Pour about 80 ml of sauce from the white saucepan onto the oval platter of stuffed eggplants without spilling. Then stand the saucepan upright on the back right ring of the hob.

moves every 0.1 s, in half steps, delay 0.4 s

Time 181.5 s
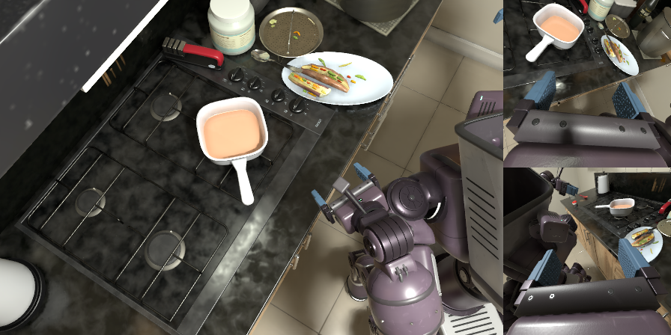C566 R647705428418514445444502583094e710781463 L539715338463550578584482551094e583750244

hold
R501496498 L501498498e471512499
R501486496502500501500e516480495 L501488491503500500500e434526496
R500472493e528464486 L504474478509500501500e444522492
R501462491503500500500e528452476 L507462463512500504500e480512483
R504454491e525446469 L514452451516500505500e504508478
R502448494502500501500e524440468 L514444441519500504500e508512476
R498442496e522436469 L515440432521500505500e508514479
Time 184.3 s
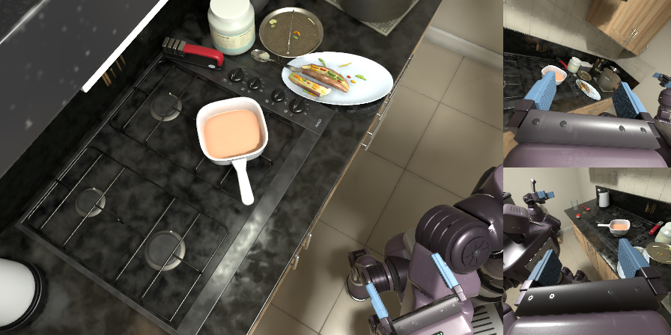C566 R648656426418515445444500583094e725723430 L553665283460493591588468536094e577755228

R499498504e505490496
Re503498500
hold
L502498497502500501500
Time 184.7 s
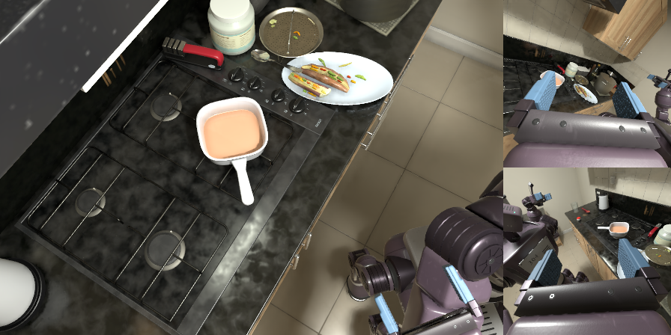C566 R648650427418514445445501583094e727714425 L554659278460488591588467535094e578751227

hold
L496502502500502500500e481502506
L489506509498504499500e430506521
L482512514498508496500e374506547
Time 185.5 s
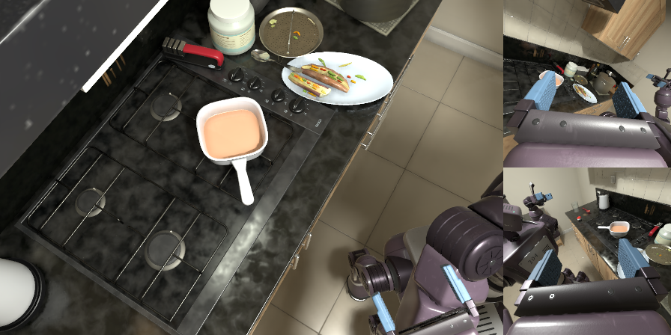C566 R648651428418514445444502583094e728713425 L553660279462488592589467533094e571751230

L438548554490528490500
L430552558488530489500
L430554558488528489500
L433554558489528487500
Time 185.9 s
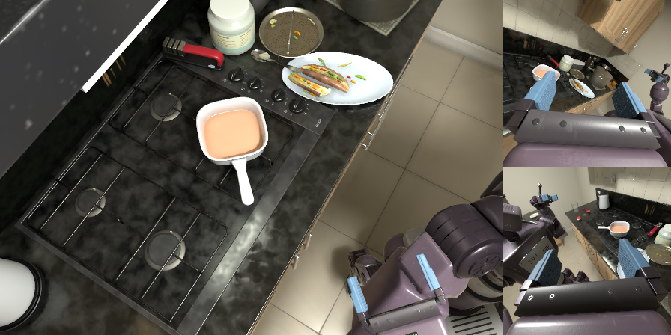C566 R648651428418514445444502583094e728713425 L545666286472494596590464524094e543753246

L435556559489528487496
L433558558489530487500e515522521
L434560556488530489495e520516502
L438562554488528489505e519506484
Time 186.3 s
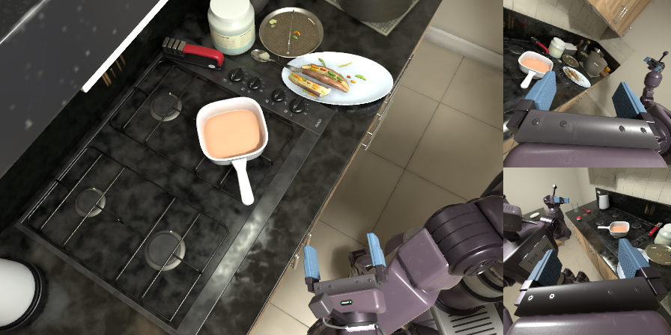C566 R647650428418514445444502583094e728713425 L531677298493502600590458507094e538760261

L441566554489528487504e512502487
L441570554489528487500e505494479
L441570554488528489506e495488484
L445570552488528489500e486478478
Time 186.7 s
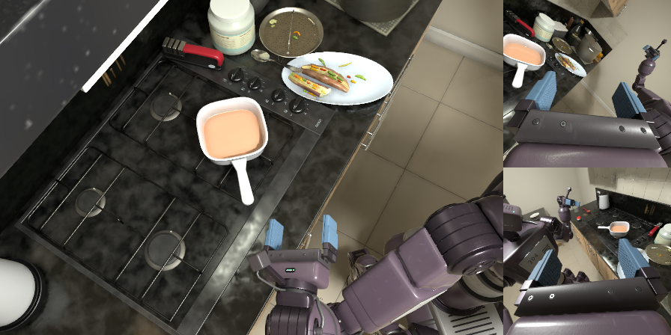C566 R648650428418514445444502583094e728713425 L517689310517510598586450490089e540765268

L448574551489528487504e480470470
L449576550489528487500e472464474
L449578550489528487500e464464489
L452580549488528489500e455454490
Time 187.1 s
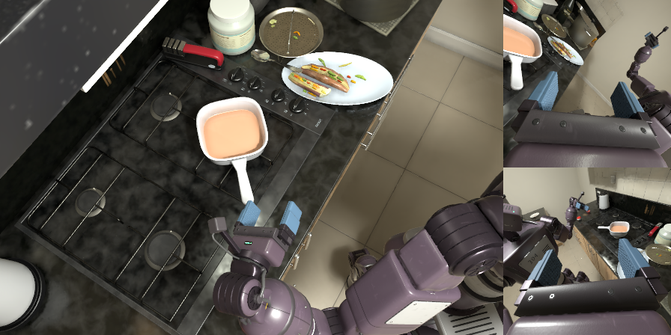C566 R648650428418514445444502583094e728713425 L505703322538515591578442477085e540764266

L453582547488528489495e448440487
L454580546490528490500e442440505
L454580546491528489497e436440523
L456580547489528487500e434436536
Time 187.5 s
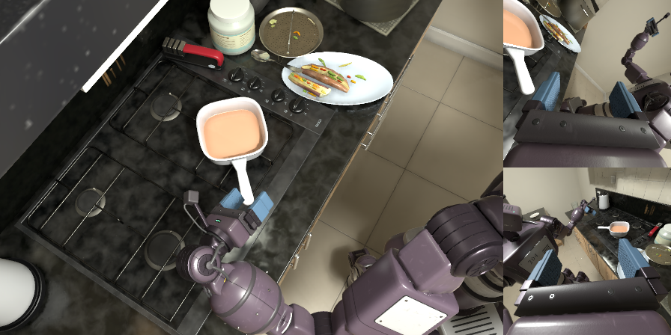C566 R648650428418514445444502583094e728713425 L495719333559517579566433465082e534757262

L458572544490524490500e435436549
L464560536490520493500e444446556
L474548526494516495500e458462554
L481534519495512496500e474476543
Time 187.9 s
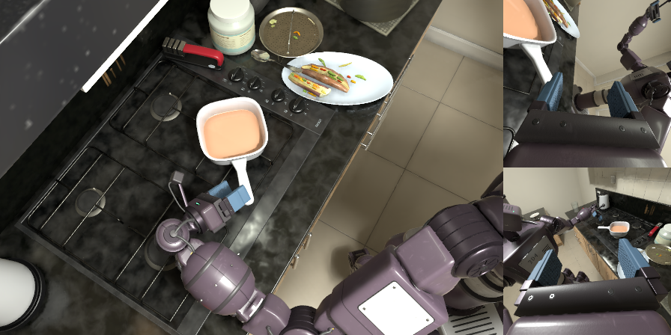C566 R648651428418514445444502583094e728713425 L485736343576516563551425458074e521745264

L489518512496506499503e486486527
L495506504
hold
L501502498500500500500
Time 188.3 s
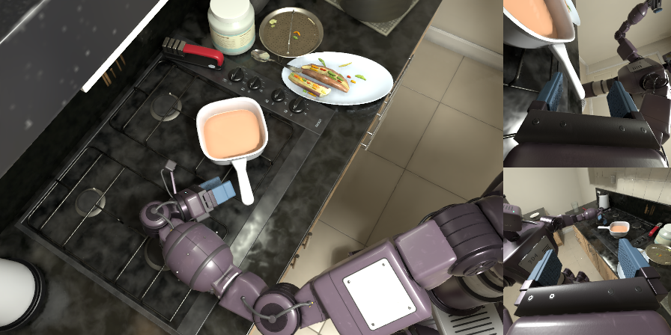C566 R647650428418514445444502583094e728713425 L478748350585514550540420455074e509734275

L500502500500500500495
L500500500
hold
hold
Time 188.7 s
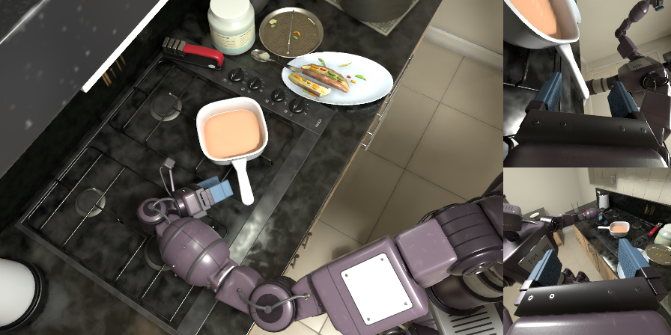C566 R648650428418514445444502583094e728713425 L477750351586515548539419456077e508732279

hold
L503504502501502498500
L506508505504504495500e495498506
L511514508504508491500e493496512
L516516512505510489500e495504521
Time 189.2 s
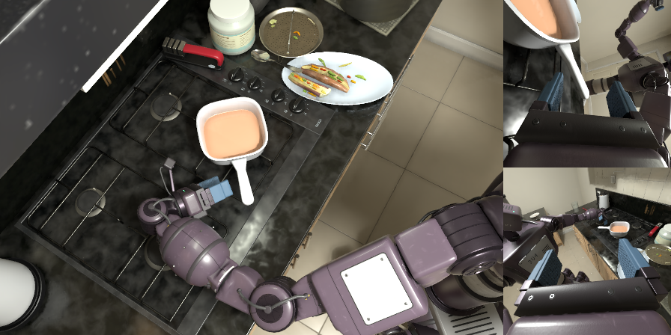C566 R648650428418514445444502583094e728713425 L477750351586515548539419456072e508732279

L519520514505512489500e498508526
L522522514504514488500e497508528
L527518514503516490500e498508523
L529512514503514492500e501508516
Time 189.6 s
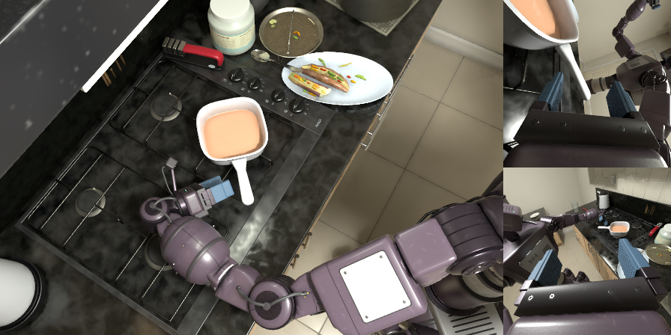C566 R647650428418514445444502583094e728713425 L478751351588512547536419454072e507732280

L531504512502512497500e503506507
L530502507501512498500e500502503
L529502508500512500500e501498498
L527500510500510500500e497494498
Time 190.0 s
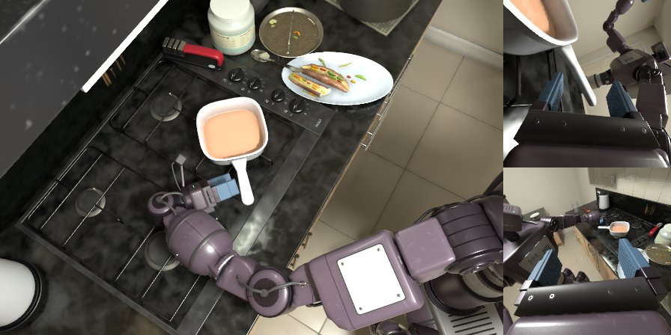C566 R647650428418514445444502583094e728713425 L483755354592503538524418448072e507734285

L524500508500508500500e496490499
L519500504500506500500e496490499
L510500503500504500500
hold
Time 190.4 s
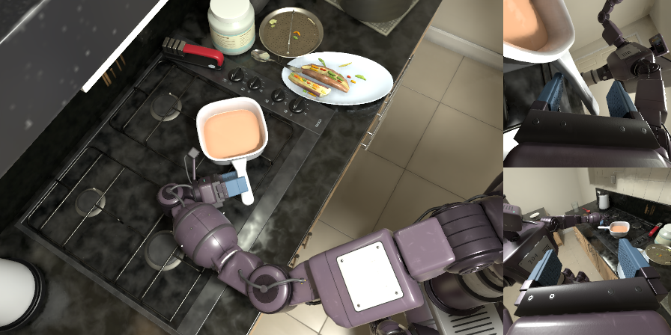C566 R647650428418514445444502583094e728713425 L490756357596500528516418445072e507735286

hold
L500498500500500500460
L500498500500500500460
L499500502500500500460
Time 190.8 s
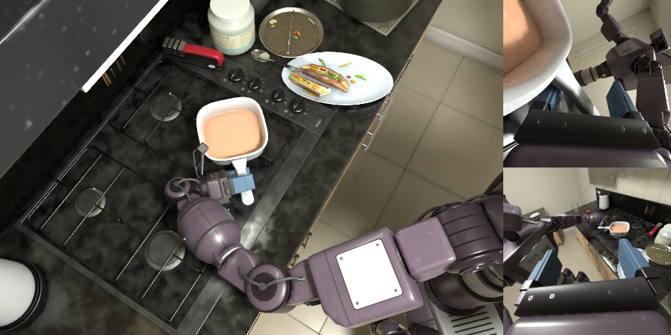C566 R648650428418514445444502583094e728713425 L494756358597500524513418444072e506733286

L500500500500500500460
L500496500502500501460
L500494500503500502490
L500494500504500501490
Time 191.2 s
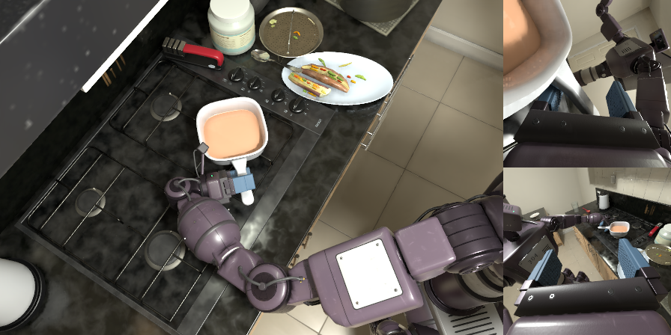C566 R648650428418514445444502583094e728713425 L494756358597500523513418444065e506733286

L500494500506500502490
hold
hold
hold
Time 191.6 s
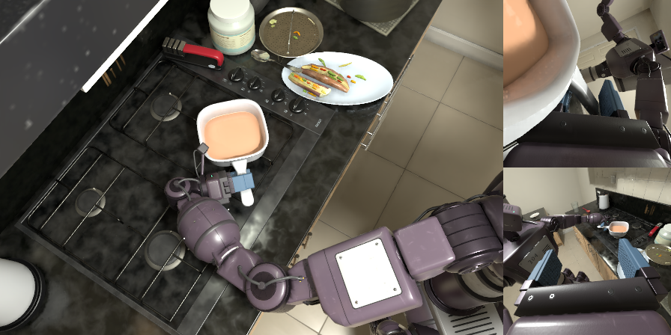C566 R647650428418514445444502583094e728713425 L494757358597500523513417446045e506733286

hold
hold
L502490501507500500500
L503480500506500502500
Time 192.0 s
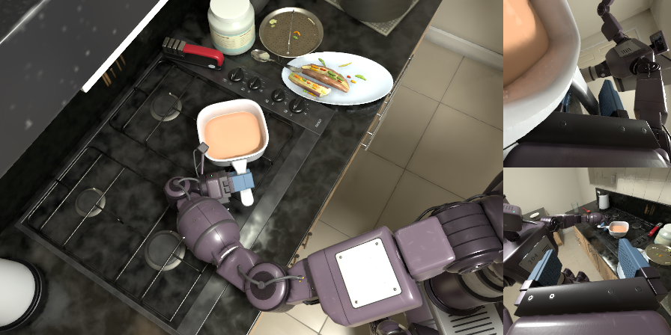C566 R647650428418514445444502583094e728713425 L494757358597501523513416447044e506732286

L504468501
L508458503512502504500
L509452504
L511450505
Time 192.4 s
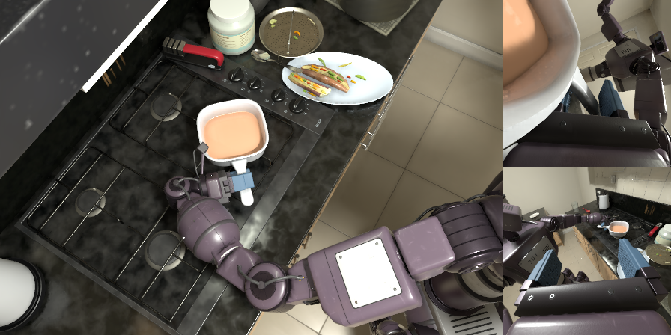C566 R647650428418514445444502583094e728713425 L494756358597500523513416447044e506732286

L510460503
L507472500
L503486500
hold
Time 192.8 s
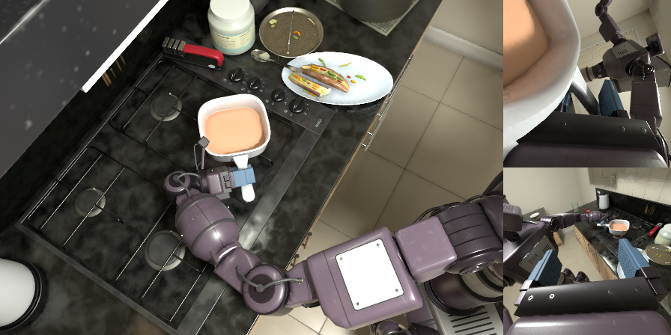C566 R647650428418514445444502583094e728713425 L495749359598501522513416448044e505729284

hold
L502494501513502502500
L502494501515502503500
L502496501516500505500
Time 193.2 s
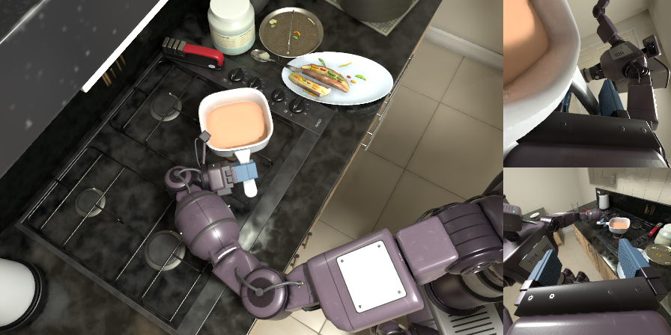C566 R647650428418514445444502583094e728713425 L496744359598501522513416448044e504726282

hold
L501494498513500502500
hold
L502496501
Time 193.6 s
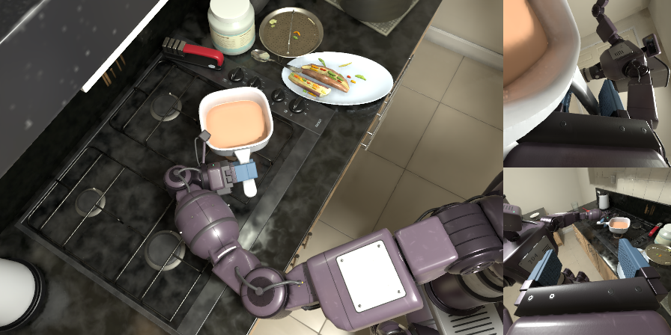C566 R647650428418514445444502583094e728713425 L496744359598501521513417446044e504726283

L505498504512500501500
L508498506
L514498508513500502500
L519498511513500502500
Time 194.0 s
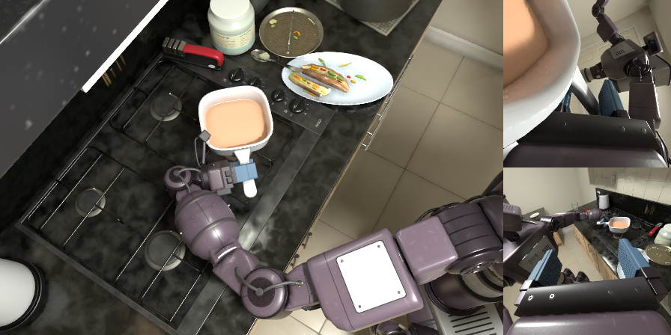C566 R647650428418514445444502583094e728713425 L496744359598501522513418445044e504727282

L531498515512502501500
L541500522512504501500
L553500529512506501500
L562498533512508501500
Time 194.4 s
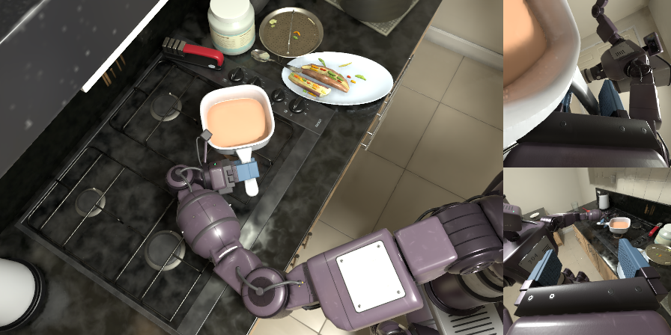C566 R647650428418514445444502583094e728713425 L498745360598500522513418444044e504728283

L571496535512508501500
L577496536512508501500
L581496539512510501500
L584496541512510501500
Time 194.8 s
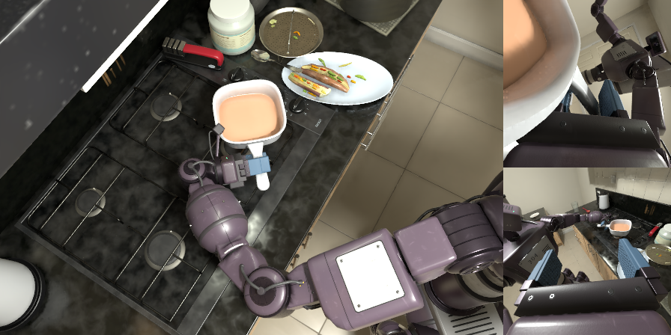C566 R647650428418514445444502583094e728713425 L504745364598500520511419443044e505730284

L584494544512510501500
L585494542510510503500
L582492540509510504500
L578494539508508506500
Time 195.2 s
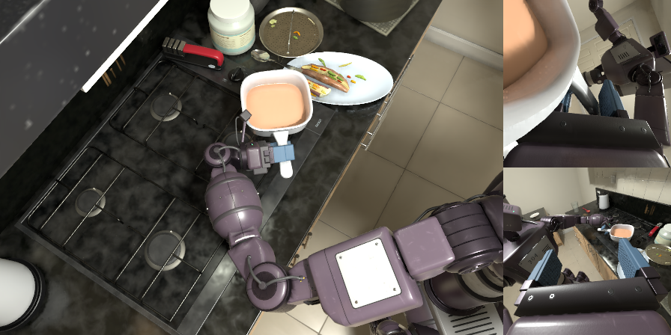C566 R647650428418514445444502583094e728713425 L519746372599499513507419442044e507735287

L569492535505506506500
L558490530503506510500
L545488523499504512500
L533486516498502516500
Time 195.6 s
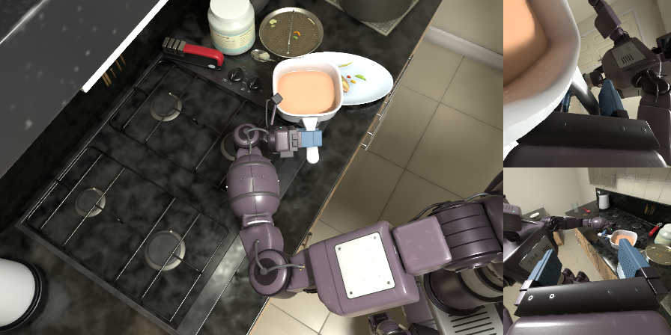C566 R647650428418514445444502583094e728713425 L539745382600500503502418442044e508739295

L519486511497500518500
L510484507498500516500
L505488504499500512500
L505488504500500510500
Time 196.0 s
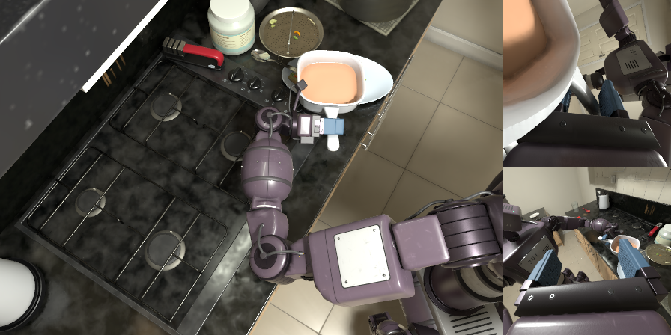C566 R647650428418514445444502583094e728713425 L552744389600507498505415448044e508740303

L503490502503498510500
L502492501507500507500
L500492503508500503500
L502494501509500501500
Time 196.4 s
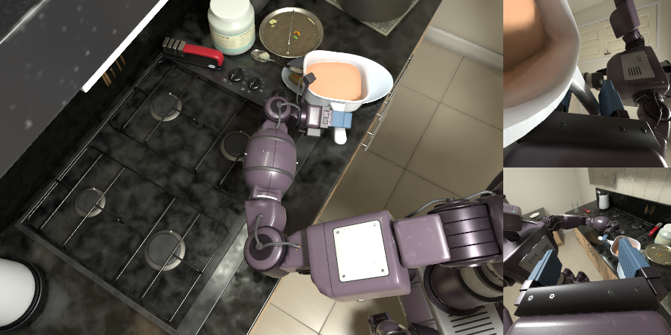C566 R647650428418514445444502583094e728713425 L555743390598518496515411457044e505734305

hold
hold
L500494500
hold
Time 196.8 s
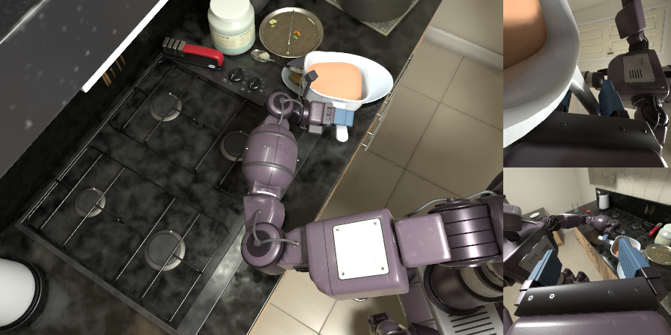C566 R647650428418514445444502583094e728713425 L555742391597523495520410461044e503731307

hold
hold
hold
hold
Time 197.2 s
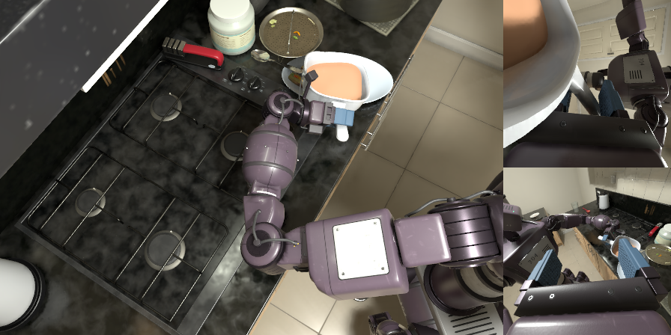C566 R647650428418514445444502583094e728713425 L555742391597524495520410461044e503731306

hold
L502490501508500503500
L503482502504500505500
L504476505501500508500
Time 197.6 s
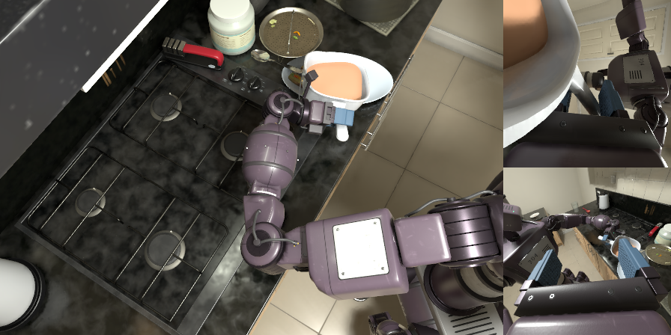C566 R647650428418514445444502583094e728713425 L555742391597524495520410461044e503731306

L505472506499500512500
L506470509498500513500
L504470508499500512500
L504474505504498508500
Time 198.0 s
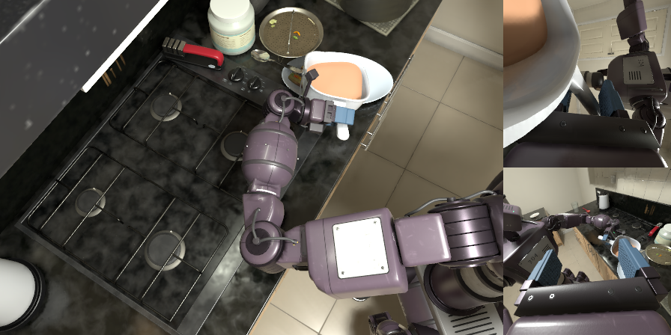C566 R647650428418514445444502583094e728713425 L555741391597526494522409464044e503730307

L505480504505498506500
L502486501
hold
L499494502
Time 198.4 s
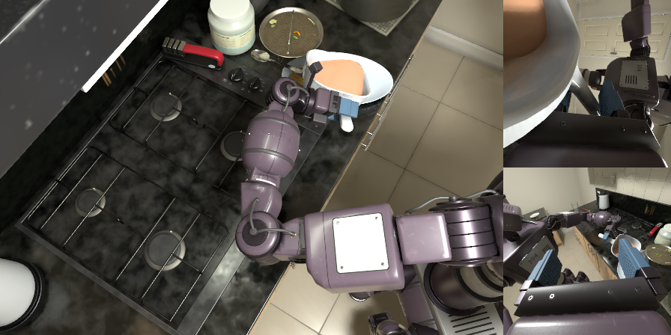C566 R647650428418514445444502583094e728713425 L556736393594533492529409472044e501724311

hold
hold
hold
hold
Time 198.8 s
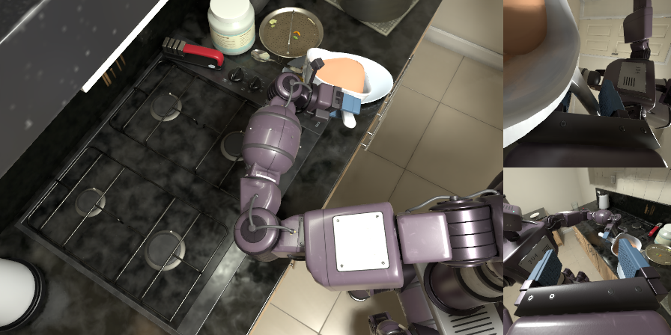C566 R647651428418514445444502583094e728713425 L557734393593536491533409475044e500722311

hold
hold
hold
hold
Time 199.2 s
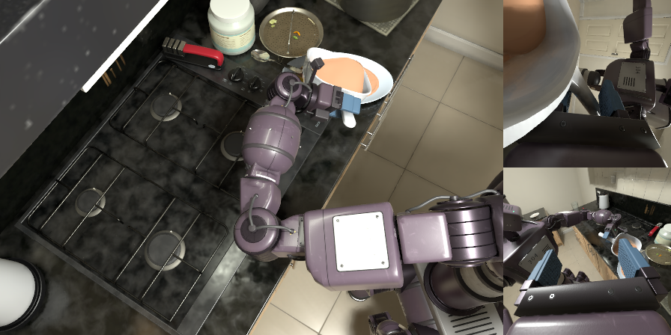C566 R647650428418514445444502583094e728713425 L557733393593536491533409475044e500722311

hold
hold
hold
hold
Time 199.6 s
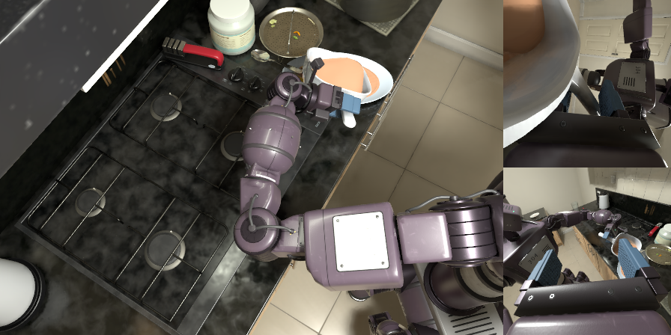C566 R647650428418514445444502583094e728713425 L557733393593536491533409475044e500722311

hold
hold
hold
hold
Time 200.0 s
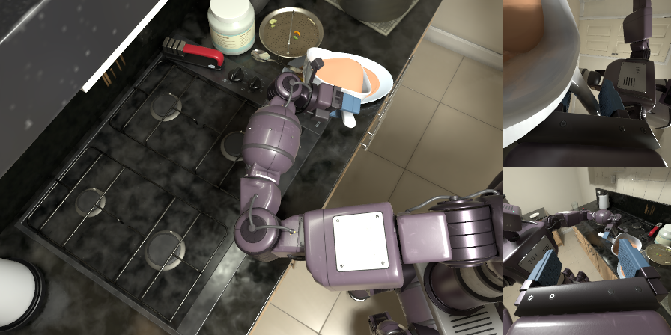C566 R647650428418514445444502583094e728713425 L557733393593536491533409475044e500722311

hold
hold
hold
hold
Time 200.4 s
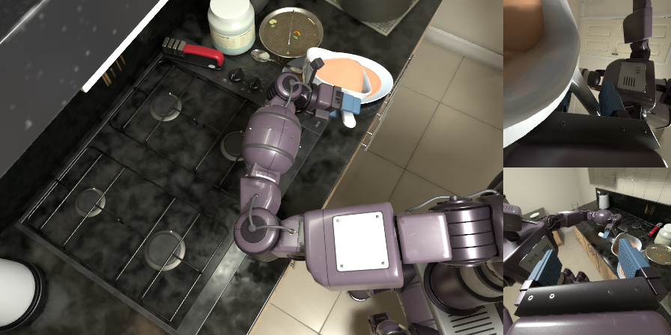C566 R647650428418514445444502583094e728713425 L557733393593536491533409475044e500722311

hold
hold
hold
hold
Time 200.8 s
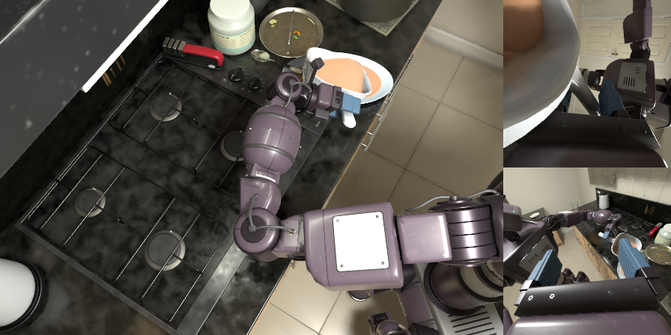C566 R647650428418514445444502583094e728713425 L557733393593536491533409475044e500722311

hold
hold
hold
hold
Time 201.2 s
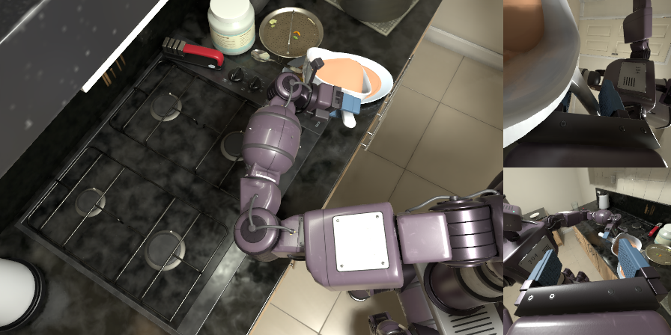C566 R647650428418514445444502583094e728713425 L557733393593536491533409475044e500722311

hold
hold
hold
hold
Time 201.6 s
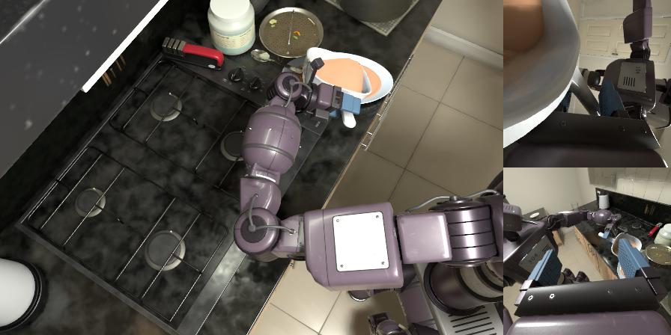C566 R647650428418514445444502583094e728713425 L557733393593536491533409475044e500722311

hold
hold
hold
hold
